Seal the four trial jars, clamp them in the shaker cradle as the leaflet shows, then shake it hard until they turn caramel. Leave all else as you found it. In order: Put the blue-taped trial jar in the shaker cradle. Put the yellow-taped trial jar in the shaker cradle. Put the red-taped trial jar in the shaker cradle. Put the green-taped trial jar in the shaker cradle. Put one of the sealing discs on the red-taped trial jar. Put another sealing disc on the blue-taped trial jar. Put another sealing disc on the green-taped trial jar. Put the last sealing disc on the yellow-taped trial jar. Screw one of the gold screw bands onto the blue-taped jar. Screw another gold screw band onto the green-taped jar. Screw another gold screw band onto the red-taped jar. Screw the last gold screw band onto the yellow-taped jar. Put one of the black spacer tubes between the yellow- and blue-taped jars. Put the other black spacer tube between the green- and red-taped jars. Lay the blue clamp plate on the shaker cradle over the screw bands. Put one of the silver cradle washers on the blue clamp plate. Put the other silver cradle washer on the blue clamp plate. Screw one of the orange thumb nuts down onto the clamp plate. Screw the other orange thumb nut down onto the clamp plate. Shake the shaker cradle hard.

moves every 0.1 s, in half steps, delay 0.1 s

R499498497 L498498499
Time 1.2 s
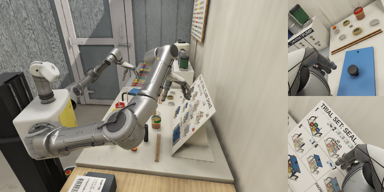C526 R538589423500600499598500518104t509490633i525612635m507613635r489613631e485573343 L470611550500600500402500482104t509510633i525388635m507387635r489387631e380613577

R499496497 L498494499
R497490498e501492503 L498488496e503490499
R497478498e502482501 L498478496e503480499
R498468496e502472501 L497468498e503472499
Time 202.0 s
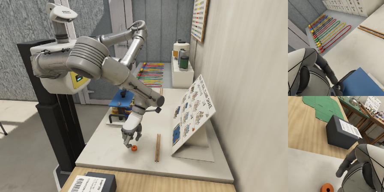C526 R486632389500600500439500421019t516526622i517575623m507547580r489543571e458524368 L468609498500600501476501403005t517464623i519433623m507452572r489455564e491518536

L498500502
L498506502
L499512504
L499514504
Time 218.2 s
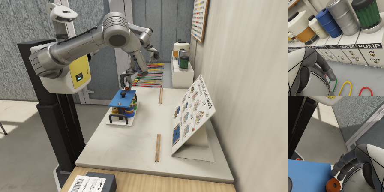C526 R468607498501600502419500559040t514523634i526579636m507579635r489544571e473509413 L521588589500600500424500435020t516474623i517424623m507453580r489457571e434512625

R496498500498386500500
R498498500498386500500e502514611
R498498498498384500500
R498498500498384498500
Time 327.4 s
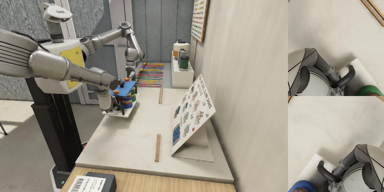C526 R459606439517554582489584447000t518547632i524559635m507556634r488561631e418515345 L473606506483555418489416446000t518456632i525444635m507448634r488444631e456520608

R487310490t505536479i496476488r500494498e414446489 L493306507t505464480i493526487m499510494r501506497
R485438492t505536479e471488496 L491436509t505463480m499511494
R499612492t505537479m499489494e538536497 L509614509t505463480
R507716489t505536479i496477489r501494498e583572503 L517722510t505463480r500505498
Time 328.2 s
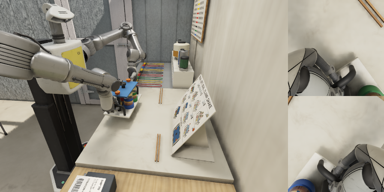C526 R460607438517554583488584448000t518548632i526560635m507557634r489561632e417515345 L476608506482554418490416447000t518456633i526444636m504448634r488444631e457520608

R491308495t505535479e427446493 L483302512t505464479
R497440494t505536479r500493497e480488499 L497440508500502500500t505463479
R511618493t505536479r500493497e544538500 L521620503t505463479
R511724493t504535480e592574506 L525726503t505463480
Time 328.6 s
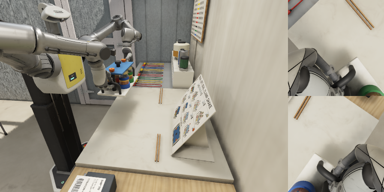C526 R456575439518555582489584446000t518548632i526559635m507555634r489560632e405505344 L470575507484555418488417446000t518456633i526444636m503449634r488445631e446508611

R495678495t504535479e574564509 L507680507t505463480
R485544496t504535480 L493546509t505464480
R483364496t504534480 L487366510t505464480
R481260496t504533480e397424487 L485264508t505464480
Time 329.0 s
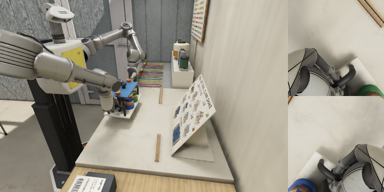C526 R460608439517554583488584448000t519550632i526560635m507556634r489560632e418515345 L476608506482554418490416447000t518455633i526444636m503449634r488444631e457520608

R487304496t504533480i493474488e423442494 L491306507t505464479
R495440495t504533480e478488499 L499440508t505464479
R515616488t504534480r500494497e540538499 L513614508t505464479r501505498e531542494
R516720482t504534480e583574501 L511718511t505464479m502507495e560582484
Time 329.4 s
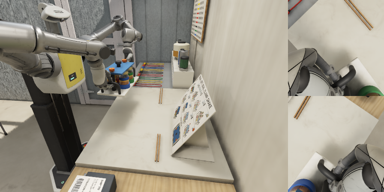C526 R456574439518555582489584446000t519550632i526560635m507555634r489559631e405505344 L471575506484555418488417446000t518455633i526444636m504449634r488445631e447509611

R500676484t504533480e565566502 L498674512t505464480i492526487m501508495r502505498e547570488
R488542485t504533480e505518495 L492540515t505464480e502518504
R484368488t504533480e432454487 L488368516t504465480e451446525
R487266490t504533480e397426487 L486268514t505464479m503508495r500506497e423414530
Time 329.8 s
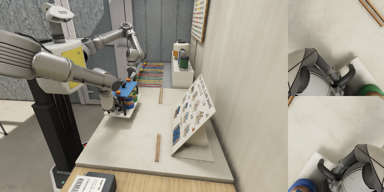C526 R461606439517553583488585448000t519550632i526560636m507555634r488560631e417515345 L475607506482554418489416447000t518456633i526444636m503449634r489445631e456520608

R489310489t504533480e422448492 L492310513t505464479r502507497
R497442490t504533479e475490495 L502442512t505463479r502507497
R515614490t504534480e544536500 L519616508t505463479
R519718493t504534480e594570508 L519720506t505463479
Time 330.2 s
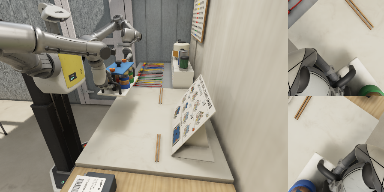C526 R457575439518555582489584446000t519550632i526560636m507555634r488559631e405505344 L471575506484555418488417446000t518456633i526444636m506449634r488446631e446508611

R503674496t504533480 L501676508t505464479
R489542495t504533480 L491542509t505463479i492527487m499510495
R481370492t504531480 L487368508t505464480
R479270493t504532480e399426487 L485266508t505464480e429416527
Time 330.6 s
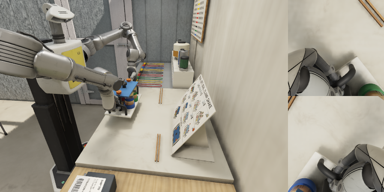C526 R462606439517554583488584448000t519552632i526561636m507555634r488560631e418515345 L475607506482554418489416447000t518455633i526443636m505449634r489445632e456520608

R485312494t504532480i493472487r501494498 L491308507t505464479i492528486r502507497e444434517
R495442495t504532480 L499440508t505463479
R513618492t504532480m500489494 L517616508t505463479i492527487
R513722490t504532480i495475488m499491495r500495498e590574506 L519718510t505463479m502507496r500505498e566584479
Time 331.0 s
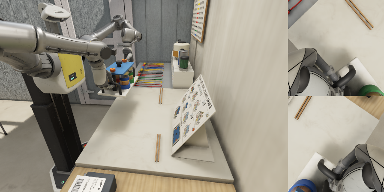C526 R457574439518555582489584446000t519552631i526561636m506555634r489559631e405505344 L471575506484555418488417446000t518456633i526444636m503450633r488446631e447508611

R497678492t504531481i494471487r500494498e572562509 L505674509t505463479i493528486m502508495r502506497
R487542492t504531481e512514500 L493542511t505463479
R478368489t504530481e429452485 L486370514t505463480
R474266487t504531480e389426482 L482270518t505463479
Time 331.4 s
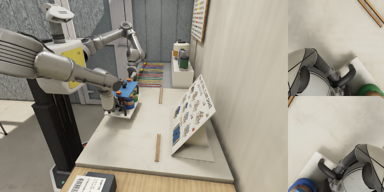C526 R461606439517553583488585448000t519552631i525562636m506555634r489560632e418515345 L476607506482554418490416447000t518456633i525443636m508450634r489446632e456520608

R478308489t504531480r500493497e414448487 L488312518t505462479
R492444489t504531481e473492493 L500444516t505462478
R511620489t504532481e542540501 L520618516t505461479
R509726491t504533480e594574508 L522722517t505461479
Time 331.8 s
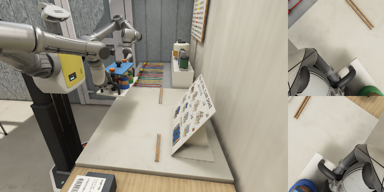C526 R456575440518554582489584447000t519551632i524560636m506553633r489557631e405504344 L471576506484555418488417446000t517457633i525444636m508450633r489448631e446508611

R493680493t504533480e573564505 L507678519t505461479
R485540490t504532480e508516497 L494540519t505461478
R480366488t504532480e427448483 L488366516t505461478
R480264488t504532480e389424482 L486264516t505461478
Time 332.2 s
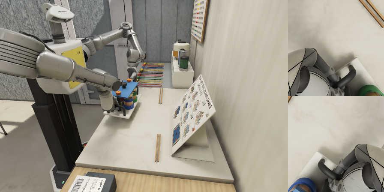C526 R460608440517553583488585448000t519552631i525562636m506554633r489558631e419515346 L476609507482554418490416447000t517457633i525444636m508450633r489447631e456520608

R482308488t504532480e414448487 L492308515t505460478
R492440489t504532480e471492494 L502440512t505460478
R510614487t504532480e540538499 L519618508t506459478i494526487
R512716486t504533480e585572503 L521722503t505460478
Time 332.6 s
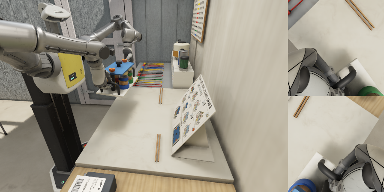C526 R455575440518555582489584447000t519551632i524561636m506553633r489557631e405504344 L471576507484555418488417446000t517458633i525445636m508450633r489448631e446508612

R496674488t504532480e569564505 L503678506t505460478
R487542490t504532480e510518497 L491542509t505460478
R487368492t504531480e436452488 L489364511t505460478
R493266491t504531480e399426487 L491258509t505460478
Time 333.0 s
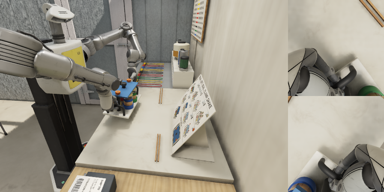C526 R459606440517553583488585448000t519552631i525562636m506554633r489559632e418514346 L475608506482554418490416447000t517458633i525444636m508450633r489447631e456520608

R493310491t504531481e422448492 L495302509t505460478
R499442492t504531481 L501440508t506459478
R513618490t504531481 L511618505t506459478
R513724492t504532481e594574508 L509724505t505459478e570588479
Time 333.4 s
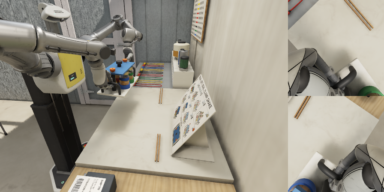C526 R456575440518555582489584446000t519552631i524561636m506553633r489557631e405504344 L472575506484555418488417446000t517459634i525445636m508451633r489449631e447508611

R497680494t504531481e576562508 L495680505t506459478
R487544494t504530481e517516504 L489546507t506459478
R483368490t503529481e432450487 L491370509t506459478
R484266488t503530481e391426484 L495266511t505460478
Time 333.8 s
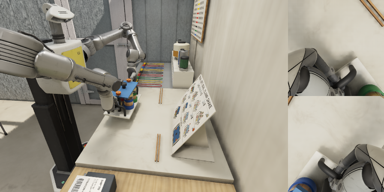C526 R460607439517553583488585448000t519554631i525563636m506554633r489559631e419515346 L475608506482554418490416447000t517458634i525445636m508450633r489447631e457520608

R489308489t503530482i494469486 L497306510t505459478
R495442491t503530482 L503442510t506459477
R510616485t503530481 L517616510t506458478
R510718483t504531480e583572501 L518720512t506459478e564586482
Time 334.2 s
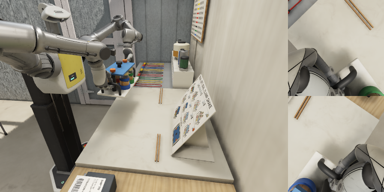C526 R456575439518555582489584446000t519553631i526562636m506553633r489557631e405504344 L472576506484555418488417446000t517459634i525445636m508451633r489448631e447508611

R494676485t504531480e565560504 L502680514t506459478e549570486
R484540486t504530481e506514497 L494542517t506458477
R480372486t504530481e429456485 L488368516t506458477
R482270488t504531481e393428486 L489262511t506459478
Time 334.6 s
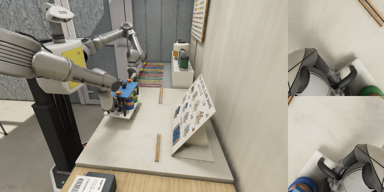C526 R460606439517553583488585448000t519553631i526561636m506553633r489558631e417515345 L476608505482554418489416447000t517459634i525446636m508450633r489447631e457520607

R486312488t504531481 L493304511t506458477
R494442489t504531481 L502438512t506458477
R509616489t504531481 L514614512t506457477
R507718489t504532480e587570505 L514718514t506458477e561584486
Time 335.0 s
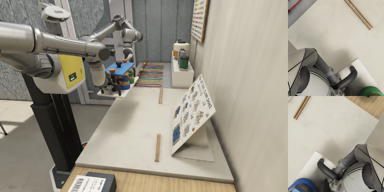C526 R456576439518554582489584447000t519552631i526561636m506552633r489557631e404505344 L472576505484555418488417446000t517460634i525446636m508450633r489448631e448508610

R491674489t504531481r500495498e567558505 L500674516t506458477
R482562488t504530481e518522498 L490560515t506458477
Rt504530481e494498497 L484492516t506458477
Rt504531480 Lt506458477
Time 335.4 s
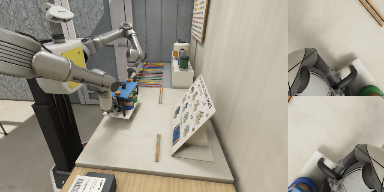C526 R459608439517553583488585448000t519553631i526562636m506553633r489557631e418515345 L475608505482554418489416447000t517460634i525446636m508450633r489448631e458520607

Rt504531481 Lt506458477
Rt504531481r500494497 Lt506458477
R504500487t504531481 L510500513t506458477
R498516488t504531481 L504514514t506458477
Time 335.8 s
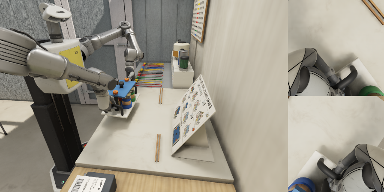C526 R457607439517554583489584448000t519552631i526561636m506552632r489557631e418515346 L473608506483555418488416447000t517460634i525446636m508450633r489448631e457520607

R494534489t504531481 L498532514t506458477
R494550489t504531481 L498548514t506458477
R497556490t504531481 L502554514t506458477
R497554490t504531481 L502550514t506458477
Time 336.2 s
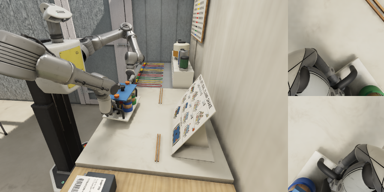C526 R458614439517554583489584448000t519552631i526561636m506552632r488557631e423518347 L473615506483555418488416447000t517460634i525446636m508450633r489448631e460524606

R495544491t504531481e521520507 L500542514t506458477
R493528491t504531481 L498528512t506458477
R493516491t504531481 L498514512t506458477
R495506491t504531481 L498502512t506458477
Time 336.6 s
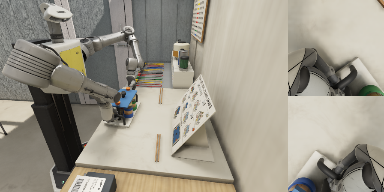C526 R458625439517553583489585448000t519552631i526561636m506552632r488557631e429524349 L473625506483555418489416447000t517460634i525446636m508450633r489448631e463530604

R496502488t504532480i494475488 L499498510t506458477
Rt504532480m499494497 Lt506458477
Rt504532480i494476489 Lt506458477
Rt503525486i495482492m500496498r500496499 L501494510t504467485i495519491m498506497r500504498
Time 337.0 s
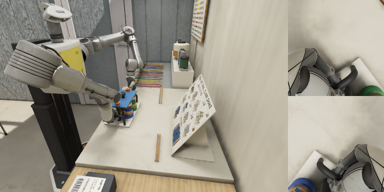C526 R458625440518554582489584447000t519551631i526559635m506551632r488556631e429524349 L473626506483555418488416447000t517460634i525446636m508450633r489447631e463530604

R497498490t501509496i498494498m500499499r500499500 L501492510t501488496i498507497m499502499r500501499
Rt500501500i501500500m500501500r500501500 Lt500501500i499500500m501500500r500499500
R496498488t500500499i501501500m500501500 L501492508i499500500m500499500
R498498488t500500499i501500500m500501500r500501499 Li500500499m500499500
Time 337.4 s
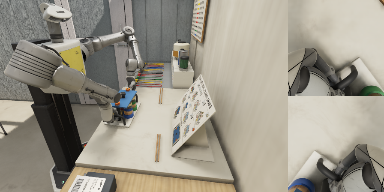C526 R458626439518554582489584447000t519550632i525560636m506551633r488557632e429524349 L473626506483555418488416447000t517460634i525445636m507450634r489446631e463530604

R499498490t500501499i500501499m500501499r500501499 L501494504t500500499i500501499m500500498r500500499
R499498490t500500499i500503499m501503499r500503500 Lt500501499i500498499m500499498r500498499
Rt499494500i500506500m501510500r500506499 L500494500t499505499i500492499m501491499r500496498
R499498492t498488500i499509500m501514500r501508499 Lt499509500i500485499m500486500r500489499
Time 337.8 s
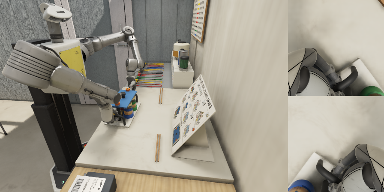C526 R458626438517554582489584447000t518545633i526561635m506555633r488560631e428524349 L473626507483555418488416447003t516463634i525443636m509446634r489443632e463530604

R499496492t497482501i499510500m501520501r500512500 Lt498510500i500486500m499482500r500483499
R497496494t497481501i499511500m500516502r500513501 L499496504t498510500i500488500m499486500r500485499
R495492491t498486501i500511500m500512502r500513501 L499490510t498509500i500491500m498489501r499487500
R494486483t499492500i500509500m499507501r500510500 L502484518t498510500i500491500m498491501r499491501e485492512
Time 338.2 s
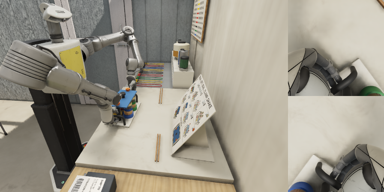C526 R458625437517555582488584447030t515528633i525573635m507575634r489572631e427524347 L474625507483555418488416446030t515474634i525428635m508427634r489427630e462530605

R492476471t499497500i500505500r500506500 L504478530t499507500e475486523
R489470463 L507472539t500503500e464486533
R486464451 L509464551t500499500e451484543
R485458446 L509456557t500498500
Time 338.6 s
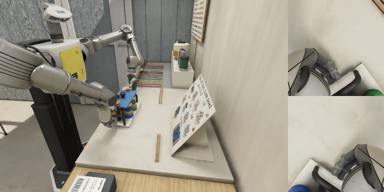C526 R457621431517555582488584447045t514520634i525582635m506582635r489582631e418521343 L475621513483555418488416446048t513483634i525419635m506419635r488418631e457527610

R487446449 L509442551t500498500
R489438459 L505436542
R492440471 L504440530
R495452478 L505452522
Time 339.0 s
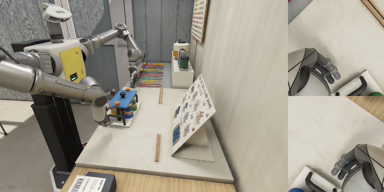C526 R455612422517555582488584447045t514520634i525582635m506582635r489582631e400518337 L477612522483555418488416446046t513481634i525419635m506419635r488418631e444523619

R498472488 L504474512
L501490504
hold
hold
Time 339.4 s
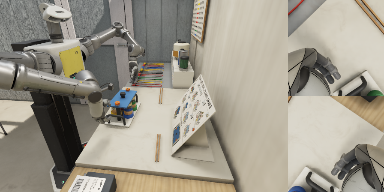C526 R454604418517555582488584447045t514520634i525582635m506582635r489582631e393517336 L478604526483555418488416446046t514480634i525419635m506419635r488418631e440521621

hold
hold
hold
hold
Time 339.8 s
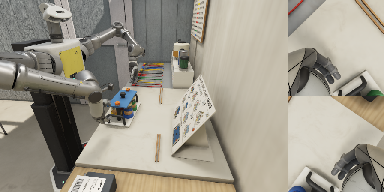C526 R454604418517554582488584447045t514520634i525582635m506582635r489582631e393517336 L478604526483555418488416447046t514480634i525419635m506419635r488418631e440521621

hold
hold
hold
hold
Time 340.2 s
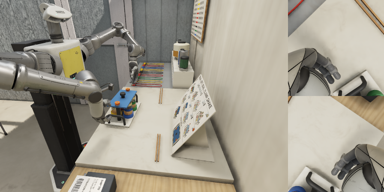C526 R454604418517554582488584447045t514520634i525582635m506582635r489582631e393517336 L478604526483555418488416447046t514480634i525419635m506419635r488418631e440521621

hold
hold
hold
hold
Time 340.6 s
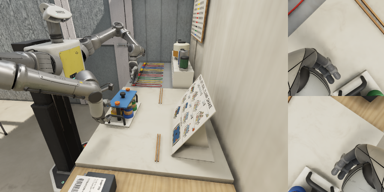C526 R454604418517554582488584447045t514520634i525582635m506582635r489582631e393517336 L478604526483555418488416447046t514480634i525419635m506419635r488418631e440521621

hold
hold
hold
hold
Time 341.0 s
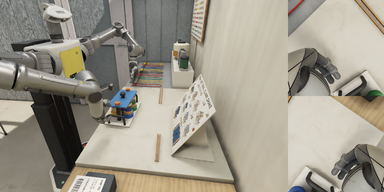C526 R454604418517554582488584447045t514520634i525582635m506582635r489582631e393517336 L478604526483555418488416447046t514480634i525419635m506419635r488418631e440521621

done
